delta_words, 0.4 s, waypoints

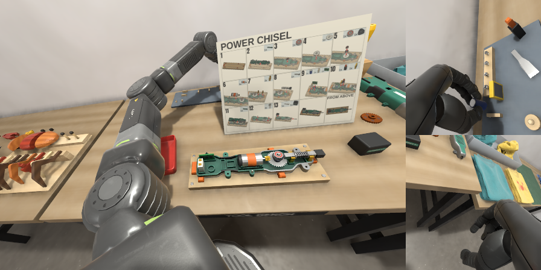R 436 223 -107, 7 100 -6, 67 0 74, 18, tips 15 24 124, 15 70 125, 6 43 74, -10 41 66, -22 39 59. L 79 319 689, -4 98 21, -90 5 -43, 8, tips 16 -38 122, 23 -62 125, 6 -60 124, -10 -42 56, -22 -41 51. Base. Head 54 39. Camera 377, -12 71 70, 99 16 0

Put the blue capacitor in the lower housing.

R near 1 tipaway 0 close 1t499500500i500500500m500500499r500500499l500500499 L left 80 up 30 near 20 tipnear 2 cw 10 tipright 1 close 8t501490497i499507498m500506498r499499500l500500500 B500500500
